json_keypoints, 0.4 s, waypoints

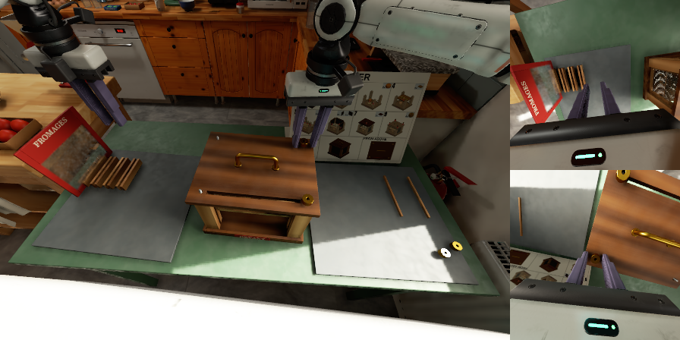R 506 -83 210, 0 0 -100, -14 99 0, 35. L 506 411 240, 1 0 -100, -1 -100 0, 27. Base. Head 6 53. Camera 144 8 550, 60 6 -80, 10 -99 0
{"right": {"points": [505.5, -82.3, 330.3, 509.5, -109.8, 210.5, 502.1, -55.7, 210.2]}, "left": {"points": [505.6, 411.5, 359.6, 506.0, 387.6, 239.7, 506.4, 434.7, 239.5]}, "base": [0.0, 0.0, 0.000], "head": [0.100, 0.919]}

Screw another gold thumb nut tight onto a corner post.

{"right": {"points": [505.3, -82.8, 330.2, 528.0, -98.3, 210.2, 483.3, -67.0, 210.1]}, "left": {"points": [505.4, 411.8, 359.7, 505.8, 387.3, 239.8, 506.2, 435.4, 239.6]}, "base": [-0.8, 0.0, 0.000], "head": [0.099, 0.919]}
